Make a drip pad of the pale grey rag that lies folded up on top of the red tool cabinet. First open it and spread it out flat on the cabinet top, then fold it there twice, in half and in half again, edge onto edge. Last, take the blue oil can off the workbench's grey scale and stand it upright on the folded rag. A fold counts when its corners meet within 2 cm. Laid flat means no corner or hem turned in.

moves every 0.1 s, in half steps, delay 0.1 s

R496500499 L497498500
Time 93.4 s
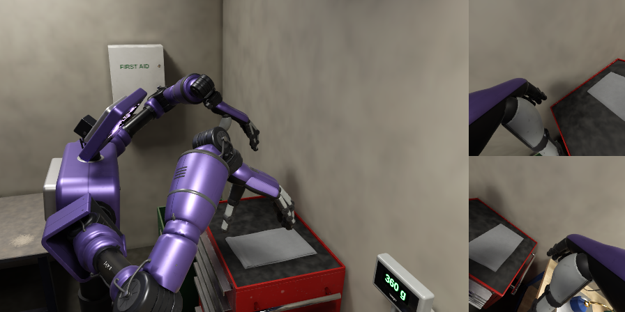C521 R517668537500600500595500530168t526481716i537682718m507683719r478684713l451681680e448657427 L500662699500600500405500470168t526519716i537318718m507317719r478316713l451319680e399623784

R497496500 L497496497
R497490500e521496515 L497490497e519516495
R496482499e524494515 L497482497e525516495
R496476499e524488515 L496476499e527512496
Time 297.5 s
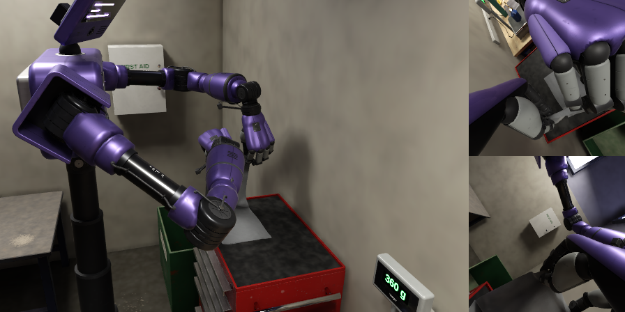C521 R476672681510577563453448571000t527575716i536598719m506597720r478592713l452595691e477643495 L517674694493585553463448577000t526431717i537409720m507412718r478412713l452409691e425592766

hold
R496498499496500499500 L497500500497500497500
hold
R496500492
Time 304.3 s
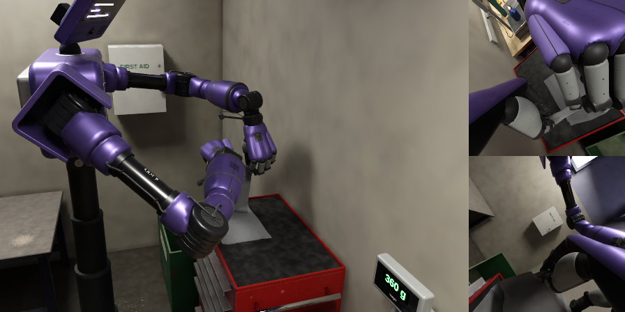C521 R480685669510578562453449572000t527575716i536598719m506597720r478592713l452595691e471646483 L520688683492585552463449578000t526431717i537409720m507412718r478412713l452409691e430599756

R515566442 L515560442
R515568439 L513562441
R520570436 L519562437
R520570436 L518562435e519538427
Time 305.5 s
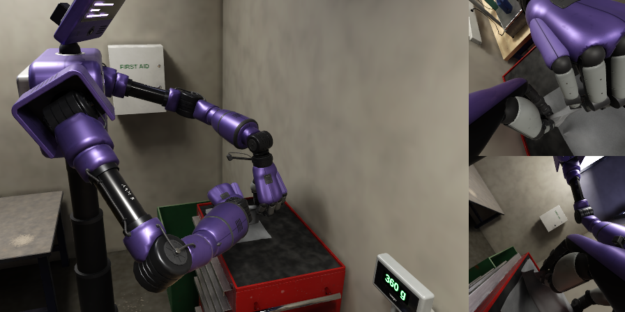C521 R489721639510578562453449572000t527575716i536598719m506597720r478592713l452595691e449658465 L529722653493585552462449578000t526431717i537409720m507412718r478412713l452409691e439616722

R506536471 L506534471
R504538470 L505534473
R506538471 L505532473
R506540471 L506532471
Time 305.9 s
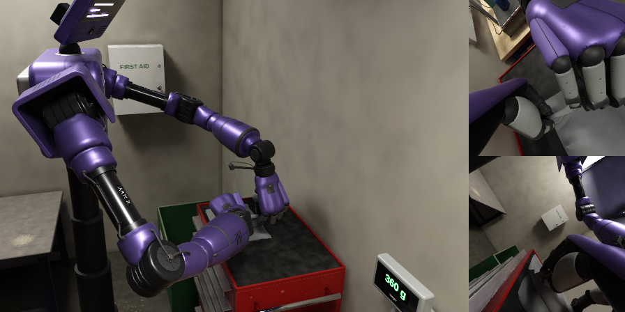C521 R491729632510578562453449572000t527575716i536598719m506597720r478592713l452595691e444661464 L531730647492585552462449578000t526431717i537409720m507412718r478412713l452409691e439620712

R506536474 L503532474
R501522483e509506518 L502518486
hold
R497498500
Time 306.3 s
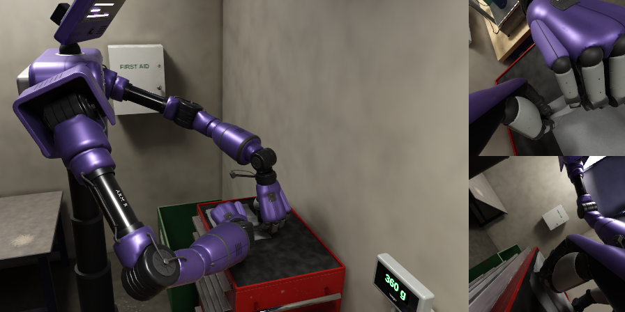C521 R492734629510578562453449572000t527575716i536598719m506597720r478592713l452595691e442662463 L533735643493585552462450578000t526431717i537409720m507412718r478412713l452409691e439622707

hold
R497498497498500499500 L497498500
hold
hold
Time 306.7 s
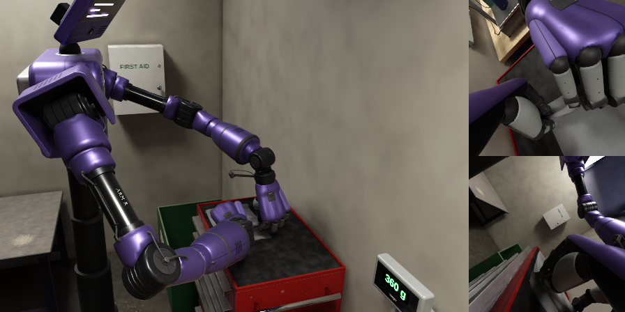C521 R492735629510579561453450573000t527575716i536598719m506597720r478592713l452595691e443662463 L533735643494586551462451578000t526431717i537409720m507412718r478412713l452409691e438622708

hold
R496498502
hold
hold
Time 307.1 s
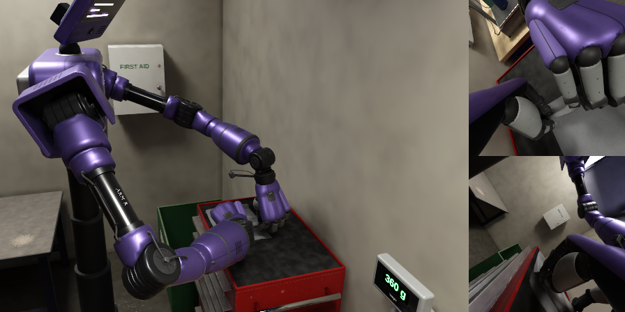C521 R492735629510579561453450573000t527575716i536598719m506597720r478592713l452595691e443662463 L533735643494586551462451578000t526431717i537409720m507412718r478412713l452409691e438622708

hold
hold
hold
hold
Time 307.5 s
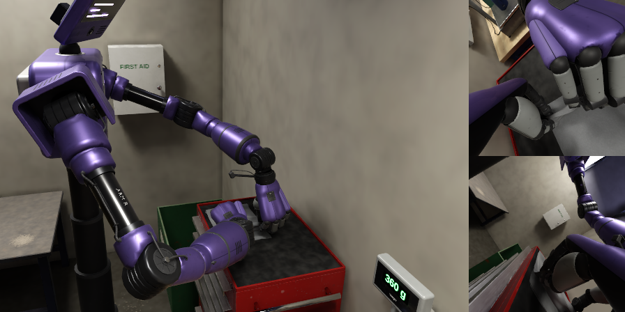C521 R492735629510579561453450573000t527575716i536598719m506597720r478592713l452595691e443662463 L533735643494586551462451578000t526431717i537409720m507412718r478412713l452409691e438622708

hold
hold
hold
hold
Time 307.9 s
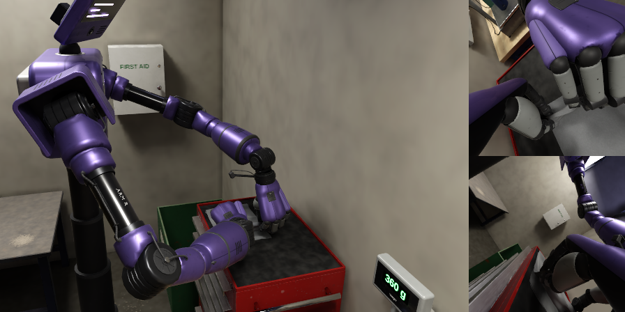C521 R492735629510579561453450573000t527575716i536598719m506597720r478592713l452595691e443662463 L533735643494586551462451578000t526431717i537409720m507412718r478412713l452409691e438622708

hold
hold
hold
hold
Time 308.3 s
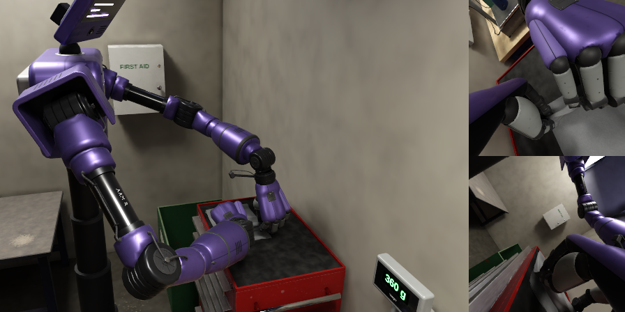C521 R492735629510579561453450573000t527575716i536598719m506597720r478592713l452595691e443662463 L533735643494586551462451578000t526431717i537409720m507412718r478412713l452409691e438622708

hold
hold
hold
hold
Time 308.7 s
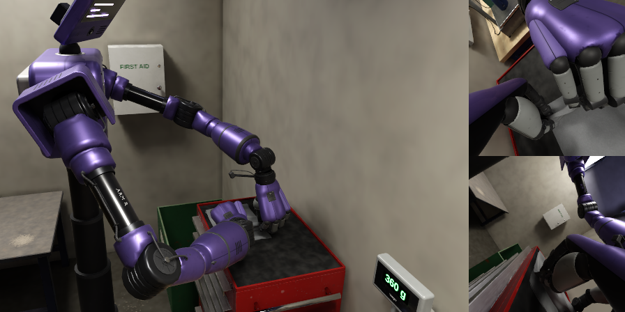C521 R492735629510579561453450573000t527575716i536598719m506597720r478592713l452595691e443662463 L533735643494586551462451578000t526431717i537409720m507412718r478412713l452409691e438622708

hold
hold
hold
hold
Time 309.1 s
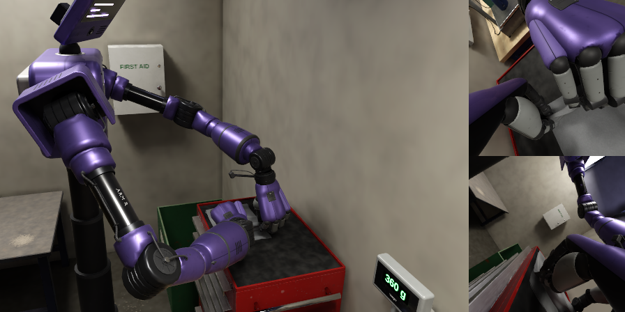C521 R492735629510579561453450573000t527575716i536598719m506597720r478592713l452595691e443662463 L533735643494586551462451578000t526431717i537409720m507412718r478412713l452409691e438622708

hold
hold
hold
hold
